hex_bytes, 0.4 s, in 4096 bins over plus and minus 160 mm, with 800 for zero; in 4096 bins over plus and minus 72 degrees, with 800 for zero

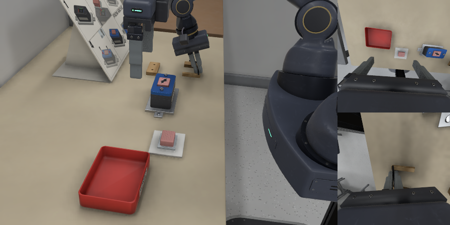R 128 501 1044, 34 94 -2, -94 34 6, 4. L -34 275 609, 0 100 0, 12 0 99, 110. Base. Camera 521, 3 54 84, 100 -6 0

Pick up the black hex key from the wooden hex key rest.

8027E17D6800800800FFF7FD80C8047F7801800000800800800
